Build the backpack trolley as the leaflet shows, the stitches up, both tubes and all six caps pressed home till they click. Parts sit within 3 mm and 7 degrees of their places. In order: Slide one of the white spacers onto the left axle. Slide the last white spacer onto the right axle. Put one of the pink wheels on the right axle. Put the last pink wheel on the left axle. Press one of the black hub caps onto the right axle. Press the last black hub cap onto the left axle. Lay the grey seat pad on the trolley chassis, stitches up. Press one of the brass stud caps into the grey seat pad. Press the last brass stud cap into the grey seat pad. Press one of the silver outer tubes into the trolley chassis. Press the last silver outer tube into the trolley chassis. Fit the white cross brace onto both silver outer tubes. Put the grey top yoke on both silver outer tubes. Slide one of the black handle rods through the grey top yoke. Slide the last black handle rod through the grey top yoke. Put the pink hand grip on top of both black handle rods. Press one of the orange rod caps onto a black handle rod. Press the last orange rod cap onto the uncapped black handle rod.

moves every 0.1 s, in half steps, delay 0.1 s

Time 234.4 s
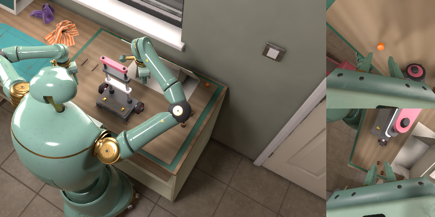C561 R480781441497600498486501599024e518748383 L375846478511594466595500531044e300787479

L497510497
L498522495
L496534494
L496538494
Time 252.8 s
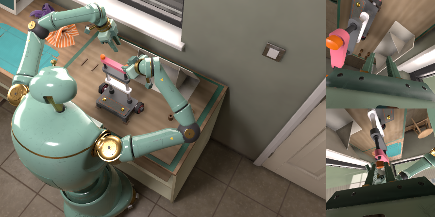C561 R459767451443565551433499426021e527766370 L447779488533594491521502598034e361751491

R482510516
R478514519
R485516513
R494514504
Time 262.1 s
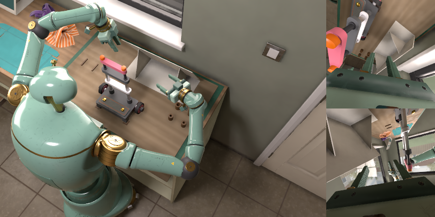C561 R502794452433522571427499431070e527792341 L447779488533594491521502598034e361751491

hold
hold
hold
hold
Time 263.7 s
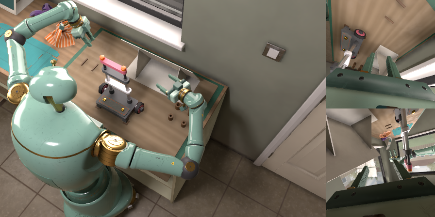C561 R502794452433522571427499431070e527792341 L406798513534594491521501598034e324768492

L486508507
L495502502
hold
hold
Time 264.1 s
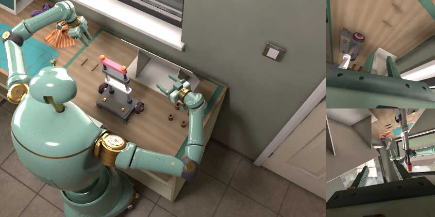C561 R502794452433522571427499431070e527792341 L404800514534594491521502598034e323769492

hold
hold
hold
hold
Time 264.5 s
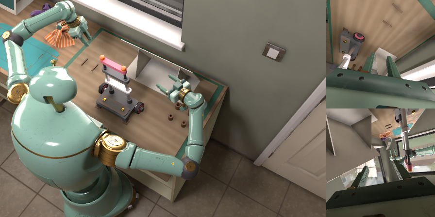C561 R502794452433522571427499431070e527792341 L404800514533594491521502598034e323769492

hold
hold
hold
hold
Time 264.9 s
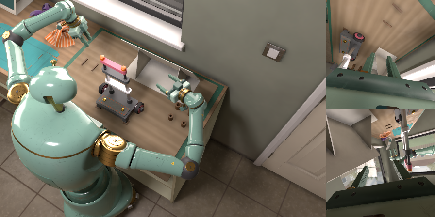C561 R502794452433522571427499431070e527792341 L404800514533594491521502598034e323769492

done
